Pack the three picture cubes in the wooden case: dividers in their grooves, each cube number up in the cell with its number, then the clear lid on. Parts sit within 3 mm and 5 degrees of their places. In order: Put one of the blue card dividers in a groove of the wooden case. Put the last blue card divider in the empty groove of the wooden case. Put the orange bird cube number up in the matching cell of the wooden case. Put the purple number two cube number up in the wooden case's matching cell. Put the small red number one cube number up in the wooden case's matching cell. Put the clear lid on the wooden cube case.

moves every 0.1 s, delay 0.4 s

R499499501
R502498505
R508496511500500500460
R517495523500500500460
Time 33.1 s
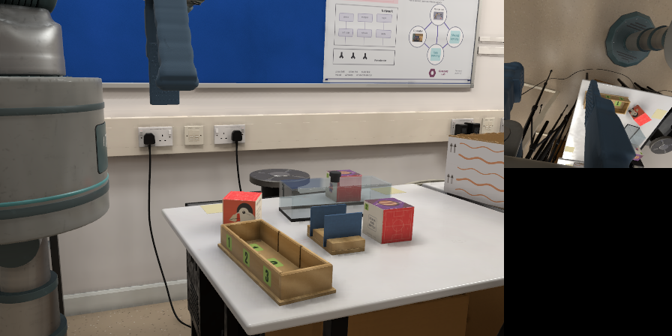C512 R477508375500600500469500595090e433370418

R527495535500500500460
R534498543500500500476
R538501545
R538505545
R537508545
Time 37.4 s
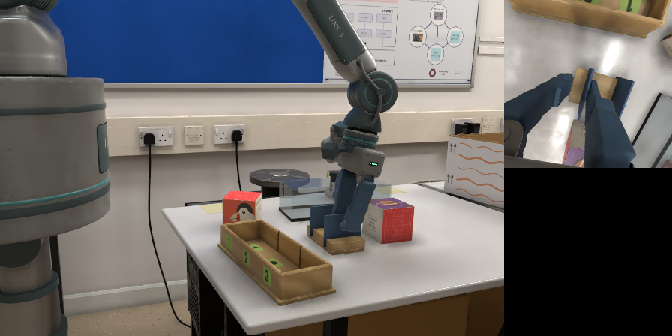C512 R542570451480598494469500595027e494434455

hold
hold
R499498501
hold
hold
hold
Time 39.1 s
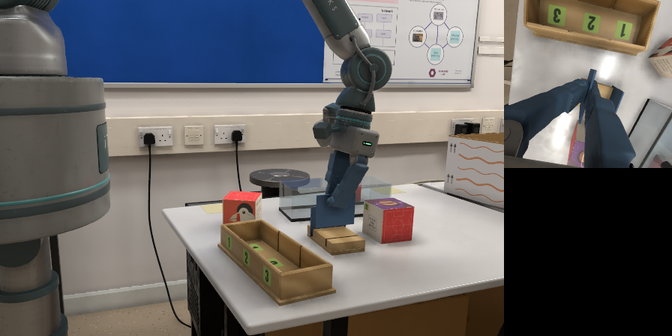C512 R536559444479598493467500594001e490423452

R467505470498497503500
R476511479
R487512489
R494509496
hold
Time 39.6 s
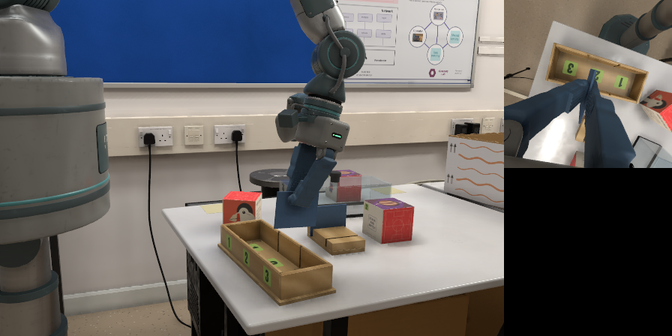C512 R516554424473595488458500591001e485411441

hold
hold
R499499501
hold
hold
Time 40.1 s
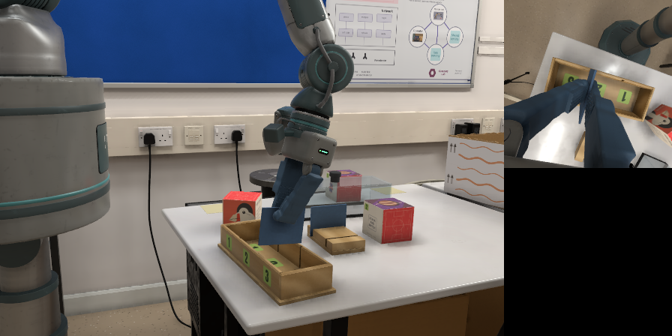C512 R511559420472595486457500590001e485414437

hold
R499499501
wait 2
R500499501
R500501503501500500500
R500503503
R499504502
R499504501
R499504501
R499498500
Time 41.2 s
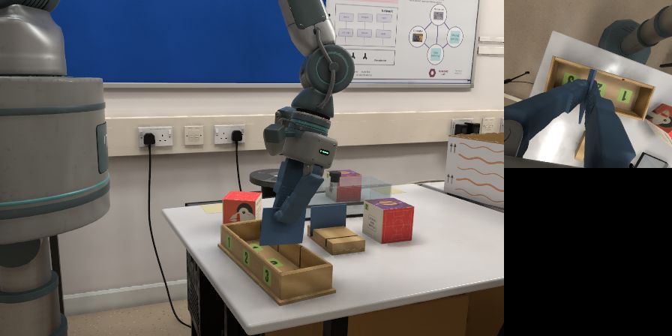C512 R512559420472595487457500590001e485414438

hold
hold
R498499501
hold
hold
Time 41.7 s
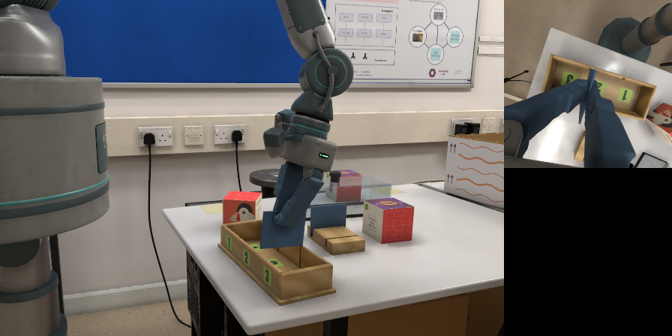C512 R512561420473595487457500590001e486415437

R499497500
R499495500
hold
R498497501499500500500
hold
R499498501
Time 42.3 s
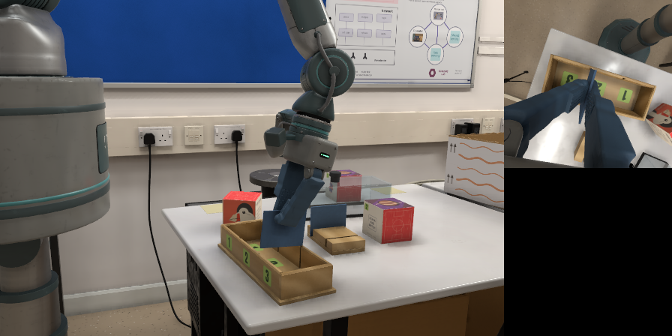C512 R512560420472595487457500590001e486415438

hold
hold
R499499500
R499499499
R499500499501499500500
R498502499
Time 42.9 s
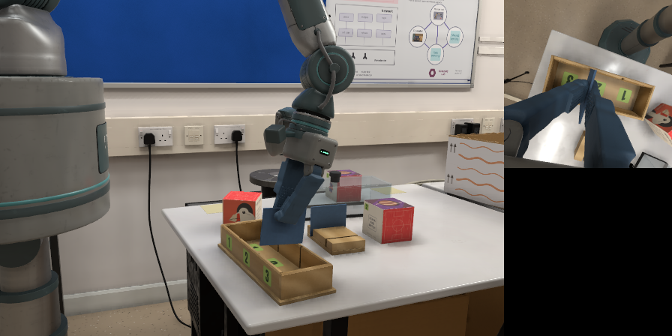C512 R512559421472595486457500590001e485414438

R498504500
R499504501
R500503501
R501501502
R501501501500500498500
R499502501502500495500
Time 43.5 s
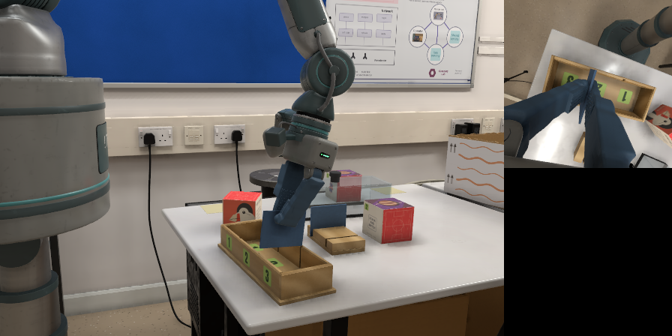C512 R512561420472595487456499590001e486415437

R497503500503500493500
R497503499503500493500
R497504499503500495500
R498504500
R498505500
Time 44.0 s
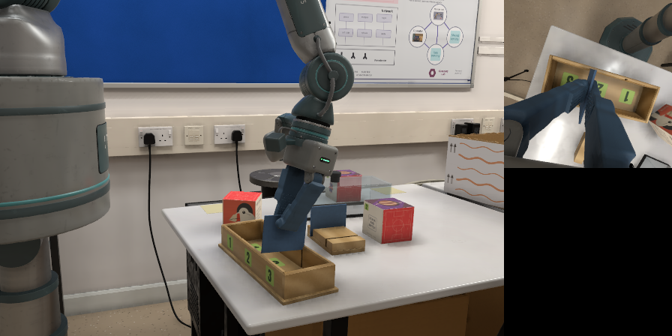C512 R512563420474596488456500590001e486416437

R499504501
R499504500
R499504500
R499504500
R499504501
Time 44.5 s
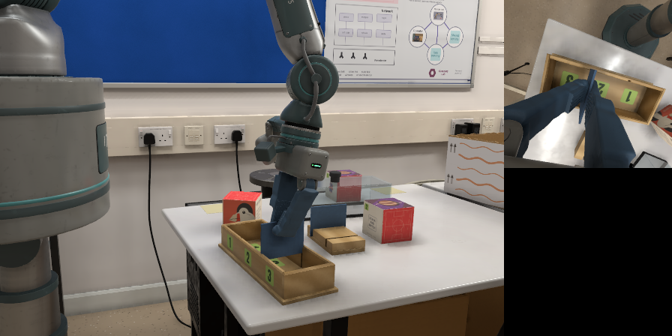C512 R512565420481598492456499590001e485415434

R499504501
R499505501
R499505501
R499504500
R499504500
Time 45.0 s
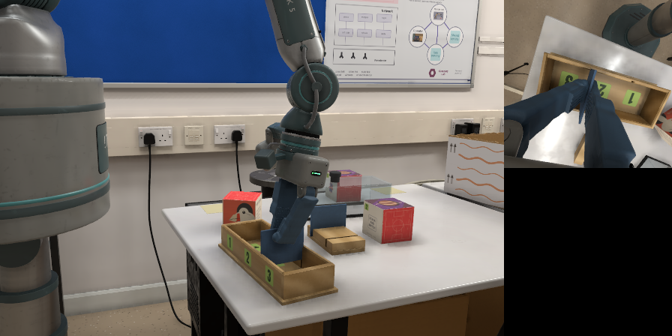C512 R512568420481598492456499590001e486418434

R499504500
R499504501
R499504501
R499498501
hold
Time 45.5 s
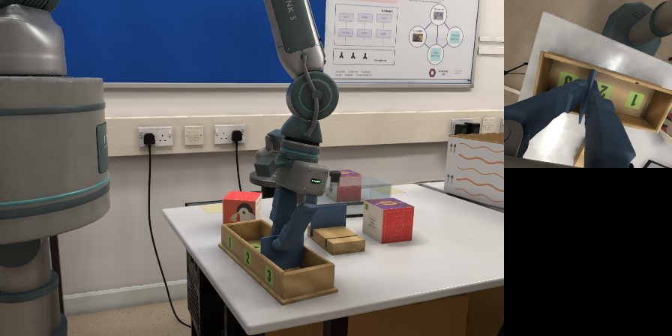C512 R512571420481598491456499590001e487420434

R499499500
hold
hold
hold
R498499502499500500518
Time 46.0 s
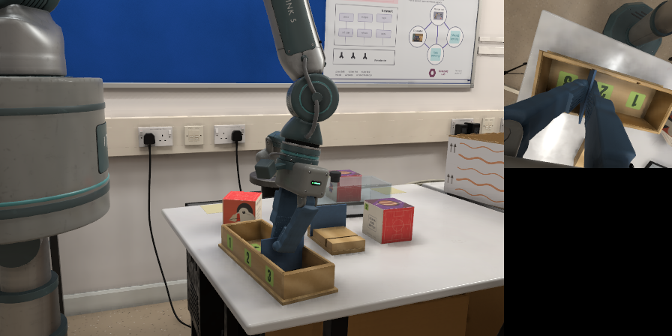C512 R512571420481598491456499590001e487421434

hold
R498499502
hold
hold
R499498501
hold
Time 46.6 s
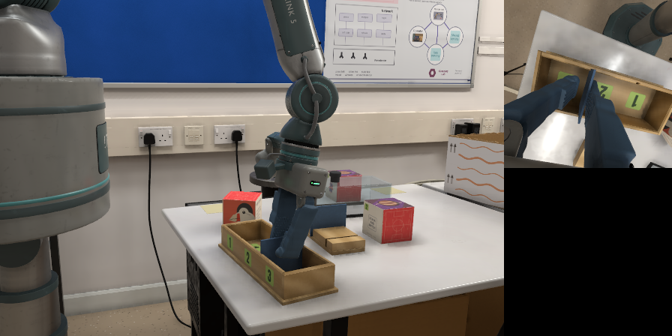C512 R512572420481598491456500590024e487421434

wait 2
R499493501
R499486501
R501475505
R504469510500501499503
R510470520500502500500
R516476530500503500500
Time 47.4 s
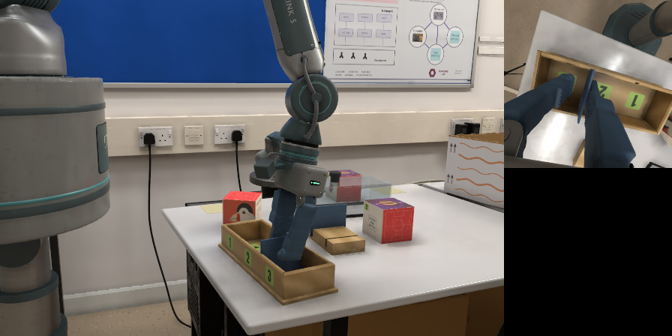C512 R511571420481598491456500590024e487420435

R523484540500504500500
R524490545500504500500
R525494546501504500500
R525495546501504500500
R525497546501504500500
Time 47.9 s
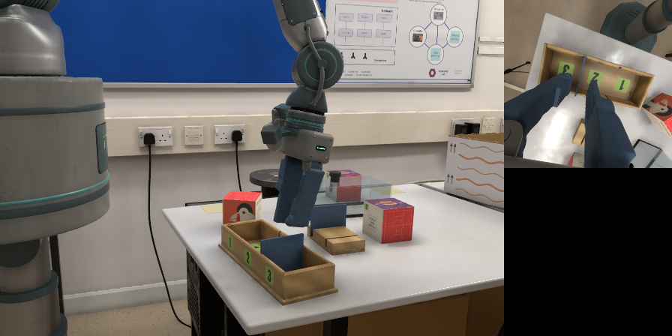C512 R516558428481598491458500591027e484411441

R525500546500503499500
R522505542500503499500
R518508535501503499500
R511509523
R506508512
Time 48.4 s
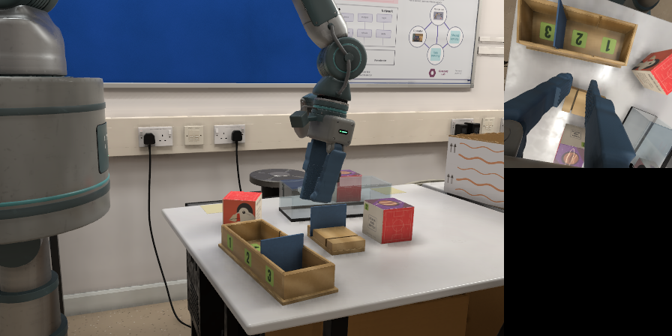C512 R529555451480598493465500594027e487414455

hold
hold
hold
R499499500
R500500500500501500500
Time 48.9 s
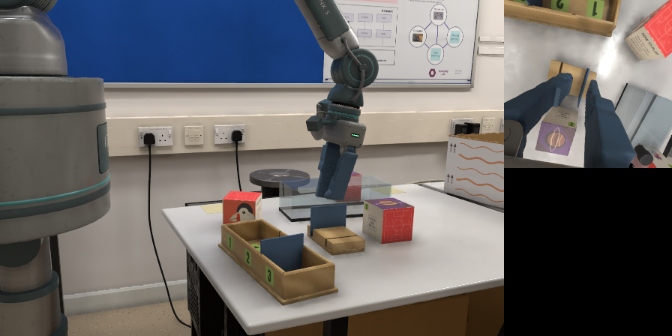C512 R537560466480598494469500595027e490422464

R500507500
R500514500
R500521500
R501522499499500500500
R500517498
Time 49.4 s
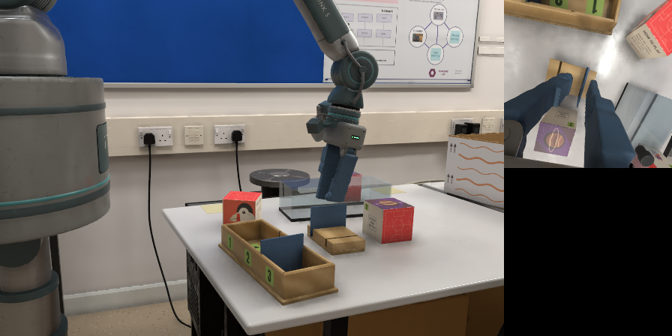C512 R538560466481598494469500595027e490423464

R500510498500500500500
R500503498
hold
hold
R498499500500500500473
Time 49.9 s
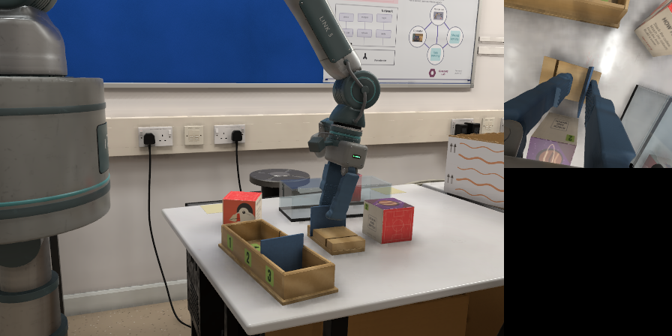C512 R538570465480598493469500595027e493431464

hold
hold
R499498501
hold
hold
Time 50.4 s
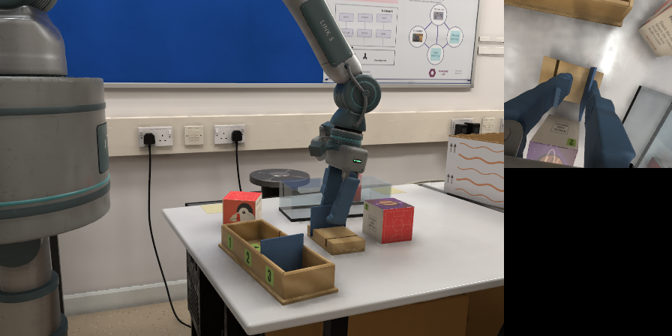C512 R538571465480598494469500595026e493432464

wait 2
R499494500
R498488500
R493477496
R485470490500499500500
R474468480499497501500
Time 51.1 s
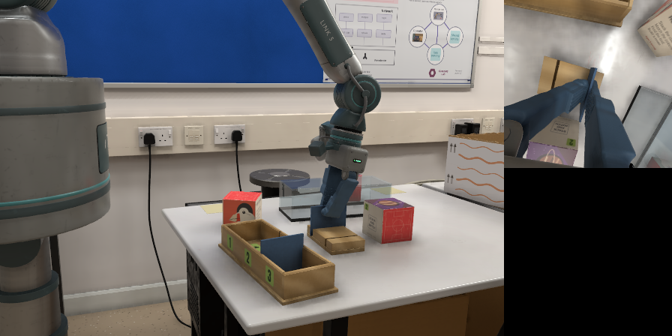C512 R538571465480598494469500595001e493432464

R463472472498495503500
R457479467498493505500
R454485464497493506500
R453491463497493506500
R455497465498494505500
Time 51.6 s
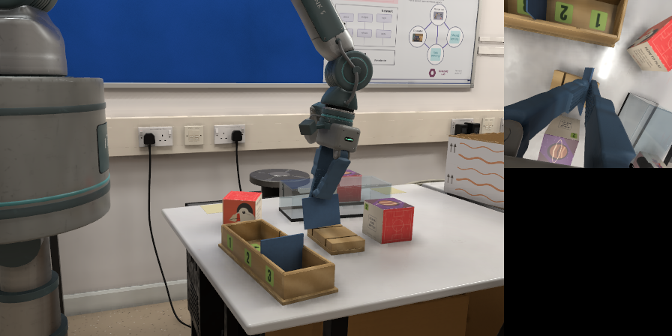C512 R531559459479598493467500594001e489420461

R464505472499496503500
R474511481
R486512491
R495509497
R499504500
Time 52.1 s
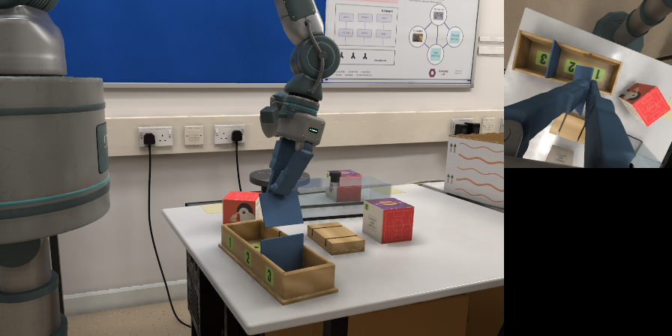C512 R509554442473595487456500590001e484408453

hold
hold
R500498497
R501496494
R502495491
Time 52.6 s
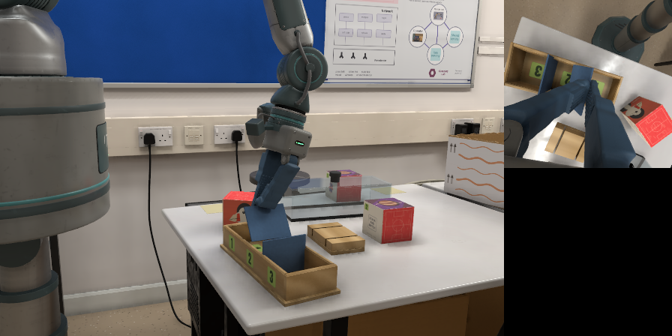C512 R504559438473595486455500590000e485410449

R502495490
R503495490
R503496491499500500500
R503497491
R502498492
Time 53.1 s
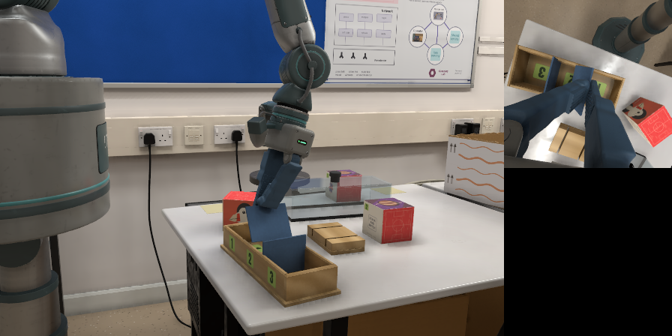C512 R505558435473595487456500590000e484409448

R501498495
hold
hold
hold
R499497502503500502500
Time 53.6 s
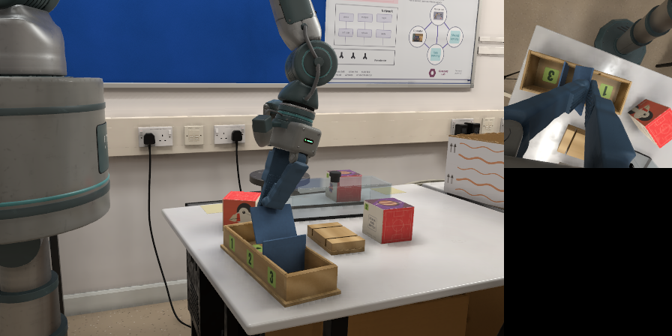C512 R507557430472595486456500590000e484409445

R498496504506501504500
R497495506509503506500
R496494507511503507500
R496494508512503507500
R497494508512503507500
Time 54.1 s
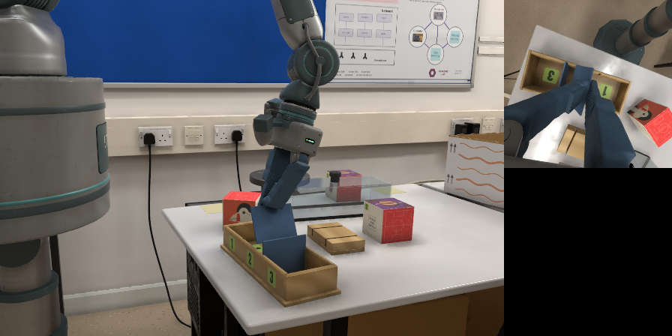C512 R507556431471595488456497590000e484409444

R497496508512503507500
R497497508512503507500
R496499508511503507500
R496499508511503507500
R497499507509502506500
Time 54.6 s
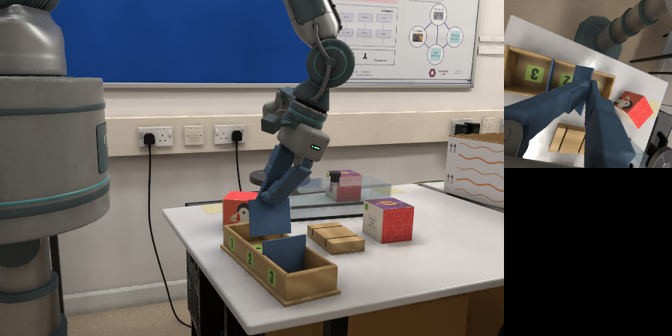C512 R506554434459591508462475589000e485412439

R497499505507502505500
R498499503504501503500
R498499501
hold
hold
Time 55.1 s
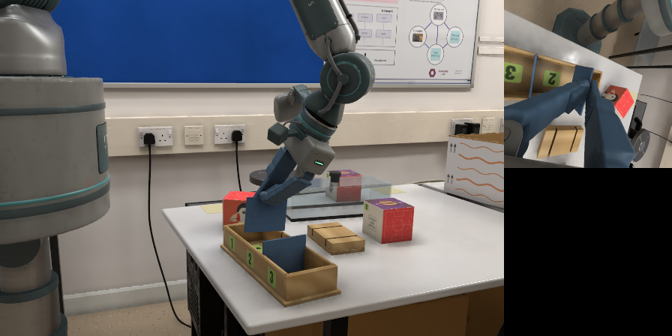C512 R505554438450583526470455584000e487420433

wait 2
R499500501
R499502500
R498504500
R498504500500500499500
R499503500
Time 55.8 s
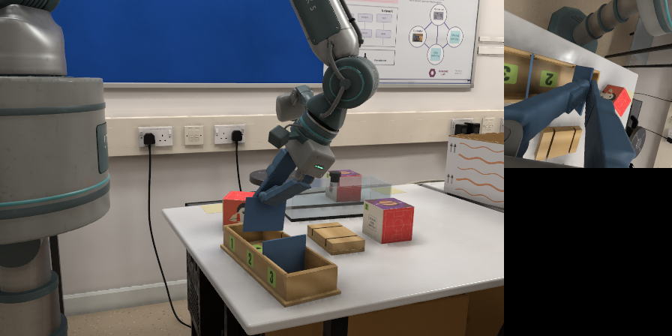C512 R505554438449581528471452583000e487422432

R501502501
R501502501500501498500
R499502501501500496500
R497502499503500494500
R496503499503500494500
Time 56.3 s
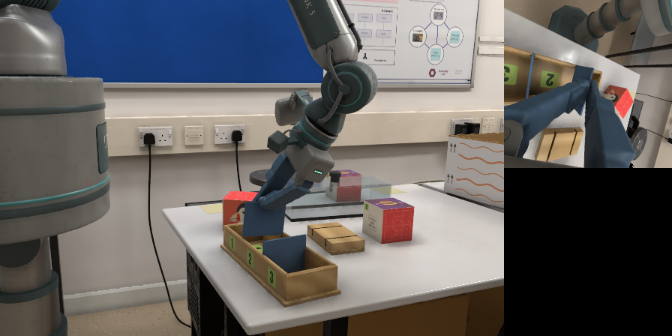C512 R505556438449581528471453583000e488423432

R499499501499500501500
hold
R500498502
hold
hold
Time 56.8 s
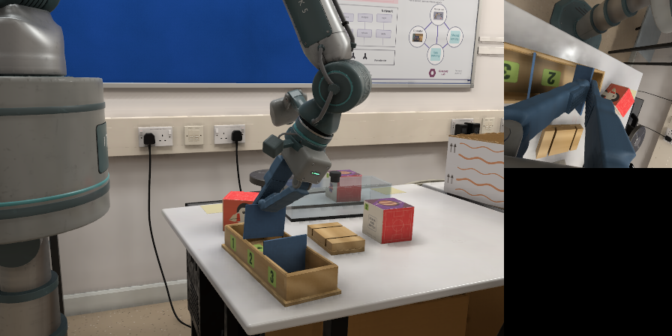C512 R505557437455584531468452582000e487422430

hold
R499495501
R499491501500500501500
R499490500499500502500
R498492500499500503500
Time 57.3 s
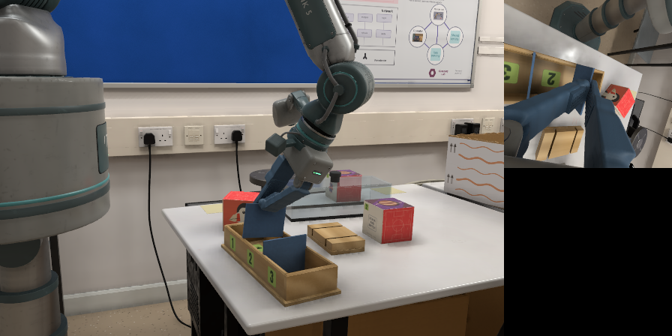C512 R505557438452583529469453583000e487422431

R498495500499500503500
hold
hold
hold
R498499501501500497500
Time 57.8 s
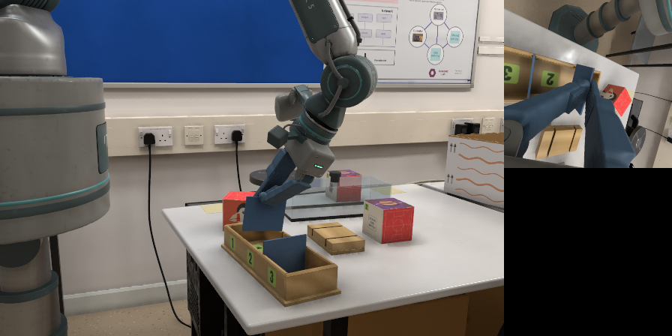C512 R505554438449581529471453583000e487421432

R498500501502501494500
R497500500504501492500
R497500500504501492500
R497500500504501491500
R497500500504501491500
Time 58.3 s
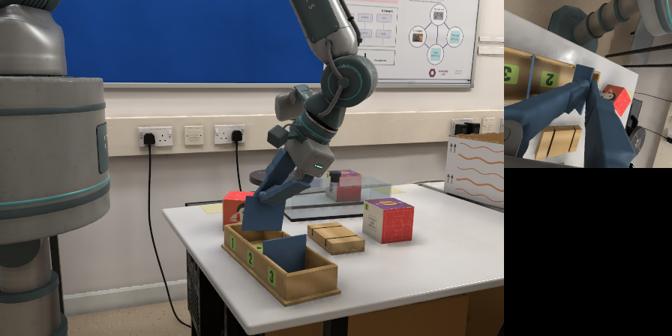C512 R505554438451582529470453583000e487421432

R497500500503501492500
R497499500502501493500
R498499500
R499499500501500498500
hold
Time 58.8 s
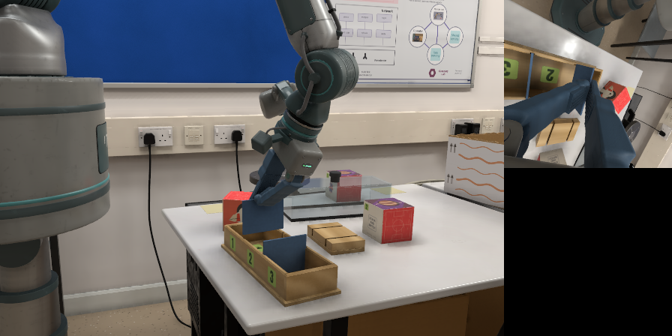C512 R504554438464586536464452580000e484416428

hold
hold
R498500501500500501500
R498502501
R498503501500499501500
